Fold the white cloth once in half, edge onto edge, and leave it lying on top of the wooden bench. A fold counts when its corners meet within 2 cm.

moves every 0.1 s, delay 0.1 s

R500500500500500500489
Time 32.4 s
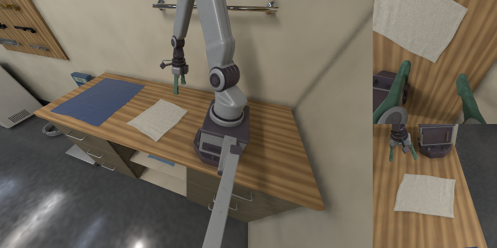C547 R491595407500600500534500594100

R494503504500495500500
R485509511500487500473
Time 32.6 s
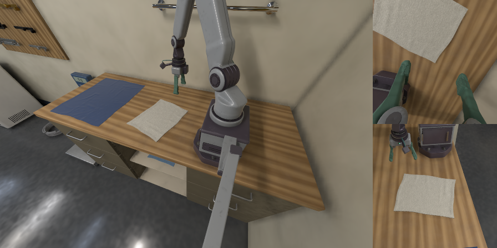C547 R491595407500600500533500595096

R476514516500480500500
R471517520500475501480
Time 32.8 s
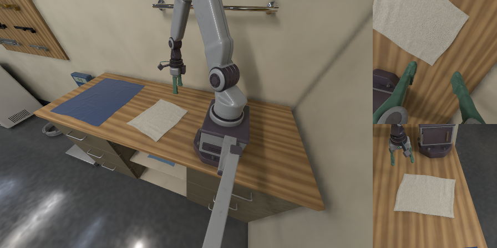C547 R487598410501600499521500598073

R469519521501473501500
R469521521501473500478
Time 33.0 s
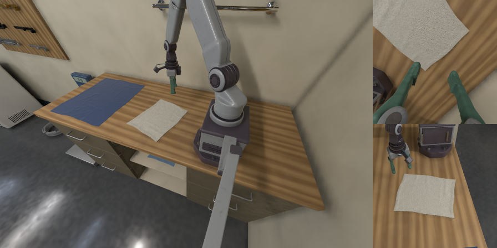C547 R480602415500600499501501600057

R470522521500473500500
R470523521500473501483
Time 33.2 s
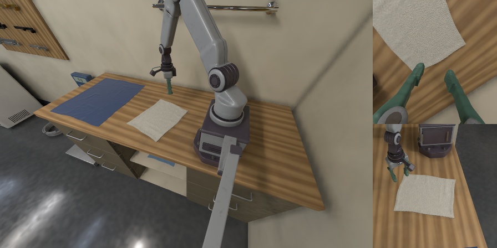C547 R473607419501600499480501598041

R471525520501473501500
R473527519501472501500
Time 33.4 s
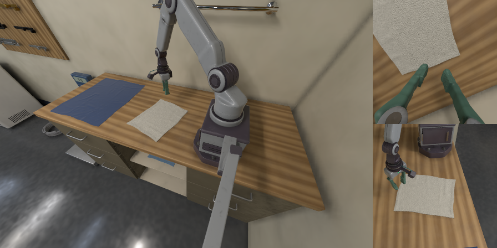C547 R467612424501600499461501592030

R475530517501472501500
R478533515501473501500
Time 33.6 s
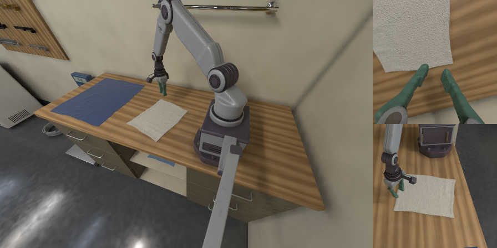C547 R461618428501600499442501581030

R485531511501476500500
R492527506500481500500
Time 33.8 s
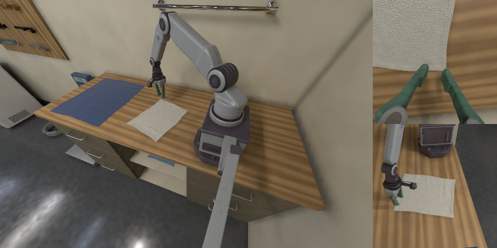C547 R457626431501600500427501568030

R496518503500488501500
hold
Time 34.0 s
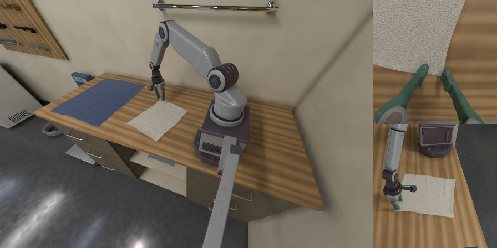C547 R456631432501600499419501558030

hold
hold
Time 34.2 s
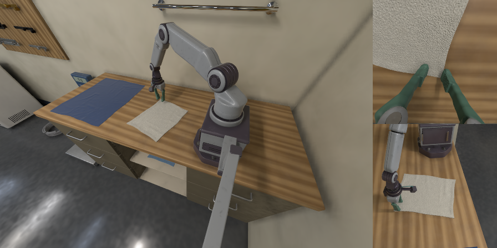C547 R455632432500600499417501556030

R500501501
R500503503
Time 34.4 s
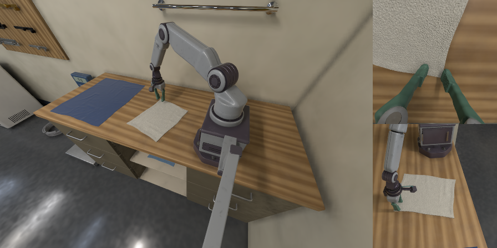C547 R455632432500600500418500557030

R501504503500501500500
R501504503
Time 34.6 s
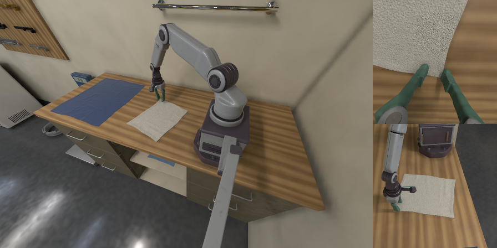C547 R455633433500600500418500557030

R500505503
R500506501
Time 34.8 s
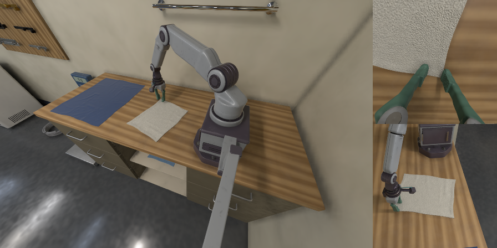C547 R456634434500600500418500557030

R501506500
R500505500
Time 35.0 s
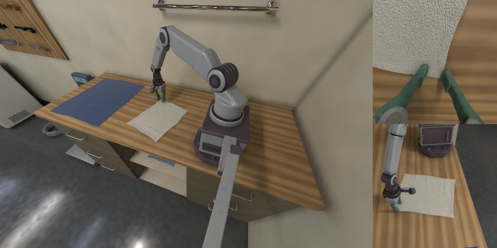C547 R456635434500600500418500557030

R500505500
R500506500
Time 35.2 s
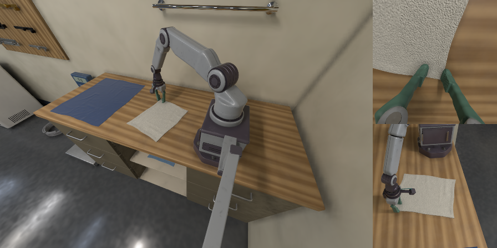C547 R456636434500600500418500557030

R500500500
hold
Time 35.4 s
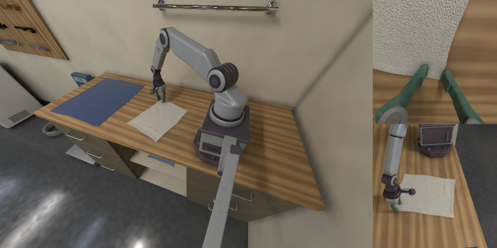C547 R456636434500600500418500557029

hold
hold
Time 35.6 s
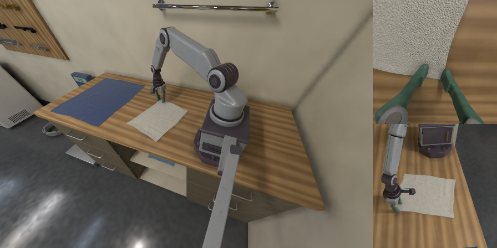C547 R456636434500600500418500557030

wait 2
R502501499500500500493
R503501498500500500490
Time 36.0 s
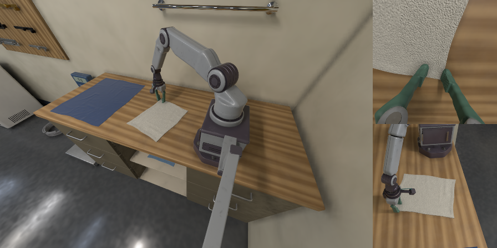C547 R456636434500600500418500557030

R504501498500500500490
R504501497500500500490
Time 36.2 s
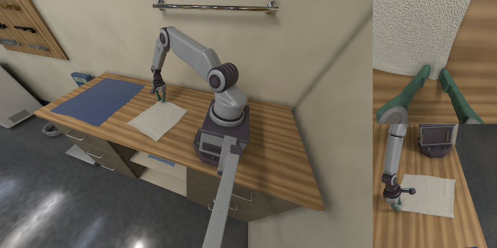C547 R456636433500600500418500557020

R504501498
R504501498500500500495
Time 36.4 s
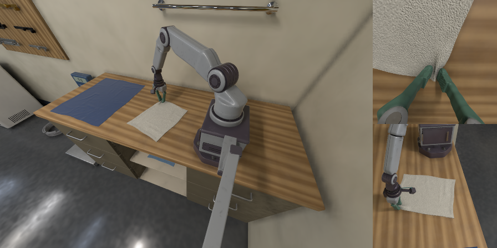C547 R457636433500600500418500557010

R504501497500500500495
R503501497
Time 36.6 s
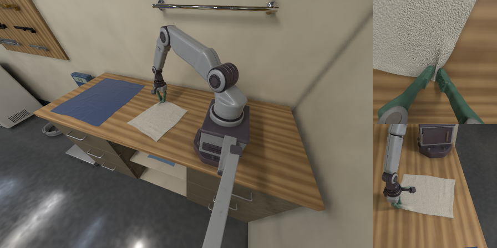C547 R458636432500600500418500557004

R502501498
hold
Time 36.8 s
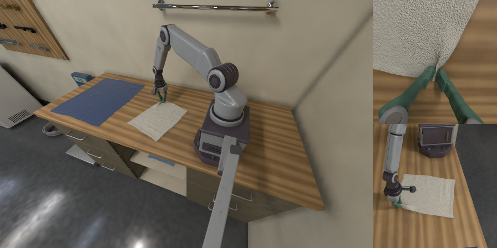C547 R459636432500600500418500557004

R501501500500500500490
hold
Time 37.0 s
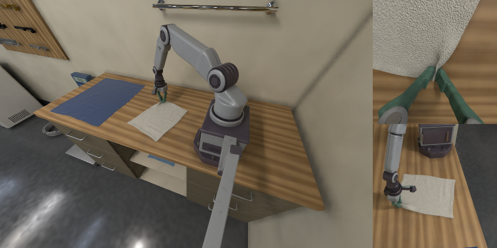C547 R459636431500600500418500557004

hold
hold
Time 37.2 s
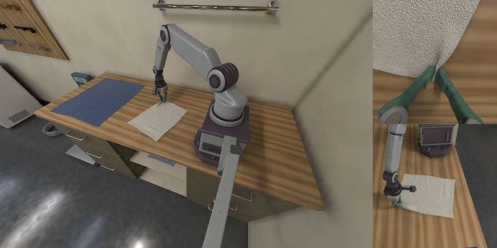C547 R459636432500600500418500557003

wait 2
R501491497
R502481494
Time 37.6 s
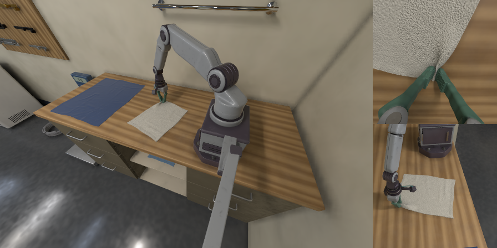C547 R459636431500600500418500557003

R503473489
R505469484
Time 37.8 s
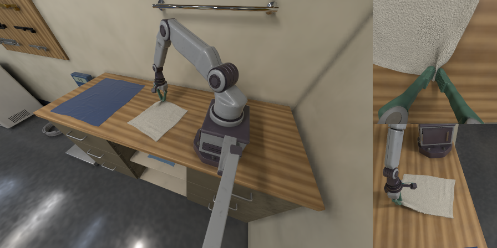C547 R460631430500600500418500557003

R509469480
R513472478
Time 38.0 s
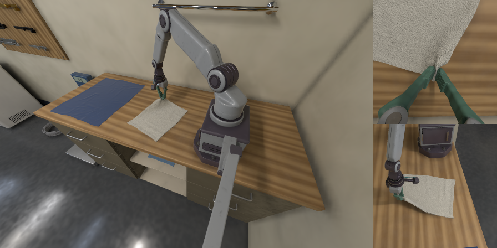C547 R461624426500600501418499557003

R519477478
R524483479
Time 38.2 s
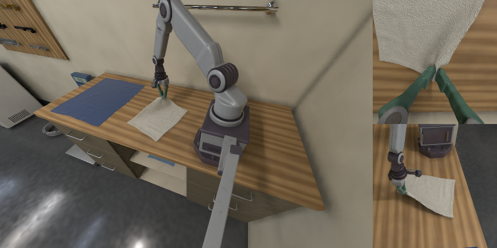C547 R464618421500600500418499557003

R530491483
R534499486
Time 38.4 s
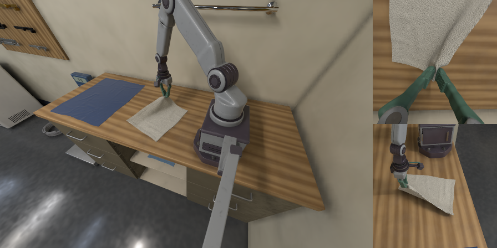C547 R470614416499600500418499557003

R535508490
R533515494
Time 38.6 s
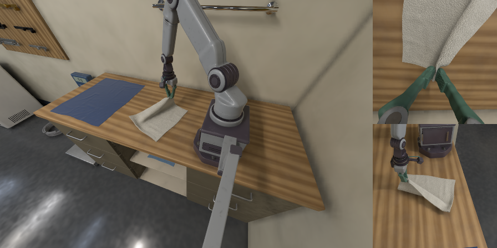C547 R478615413499600500418499557003

R530522496
R525526497
